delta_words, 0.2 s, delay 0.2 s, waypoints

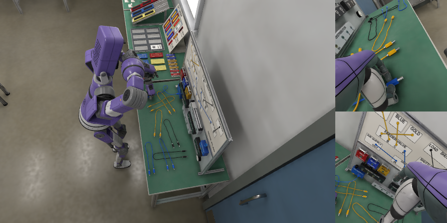R -32 1072 902, 0 100 0, 98 0 19, 72, tips 15 -12 123, 15 106 124, 6 44 74, -10 40 66. L -32 1579 1094, -7 100 -4, -50 0 87, 1, tips 18 -34 106, 19 -57 107, 7 -44 65, -10 -42 58. Base. Camera 1576, 7 85 52, 100 -8 0

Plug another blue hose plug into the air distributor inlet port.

R right 0 close 1t500500500i500500500m500500500r500500500 L left 1 up 18 ccw 1 close 1t501489495i502511495m500498497r500499499 B500500500
